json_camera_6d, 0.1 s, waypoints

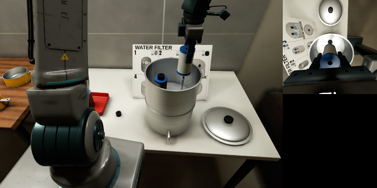R 168 -141 606, 3 73 68, -9 68 -73, 53. Base. Camera 679, -4 -73 -68
{"arm": {"position": [0.168, -0.141, 0.606], "rotation": [0.996, 0.033, -0.087, -0.087, 0.678, -0.730], "gripper": 0.053}, "base": [0.000, 0.000, 0.000]}

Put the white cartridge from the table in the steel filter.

{"arm": {"position": [0.168, -0.137, 0.609], "rotation": [0.996, 0.035, -0.087, -0.088, 0.678, -0.730], "gripper": 0.046}, "base": [0.001, 0.000, 0.000]}
